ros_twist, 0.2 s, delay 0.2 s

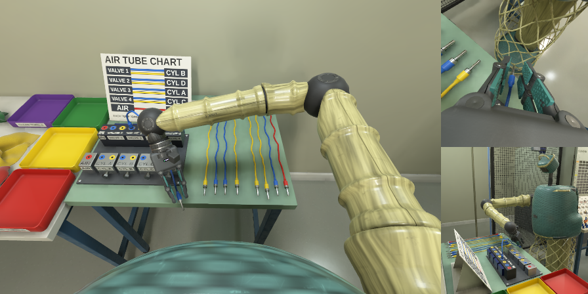R 437 141 869, -57 -29 -77, -45 89 0, 25. Camera 128 1 1450, 65 1 -76, 2 -100 0

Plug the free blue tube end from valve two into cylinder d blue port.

twist: {linear: {x: 0.001, y: -0.003, z: -0.013}, angular: {x: 0.00, y: 0.00, z: 0.00}}
gripper: {position: 0.025}
